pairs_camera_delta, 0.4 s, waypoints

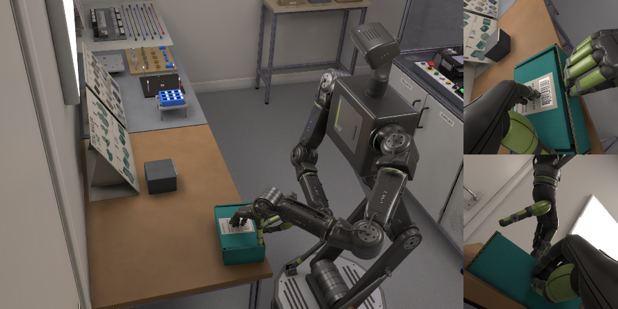R 112 259 1709, -88 46 13, -44 -64 -63, 5, tips 15 37 124, 21 57 125, 4 56 125, -13 58 122, -28 60 110. L 62 260 1637, -6 88 47, 52 43 -74, 96, tips 15 12 123, 21 -104 125, 4 -109 125, -12 -107 122, -28 -104 102. Base. Camera 1278, 4 -80 -60

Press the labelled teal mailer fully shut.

R: position x=-2 y=-8 z=+12 grip=+3 thumb thumb_x=+0 thumb_y=+0 thumb_z=+1 index index_x=+0 index_y=+1 index_z=+1 middle middle_x=+0 middle_y=+3 middle_z=+1 ring ring_x=+0 ring_y=+0 ring_z=+0 | L: position x=-44 y=-3 z=-10 rotation rx=-0.8 ry=+3.5 rz=+1.4 grip=-1 thumb thumb_x=+0 thumb_y=+0 thumb_z=+0 index index_x=+0 index_y=-3 index_z=-1 middle middle_x=+0 middle_y=+5 middle_z=+1 little little_x=+0 little_y=+0 little_z=+0 | base forward=+0 left=+0 turn_left=+0.0
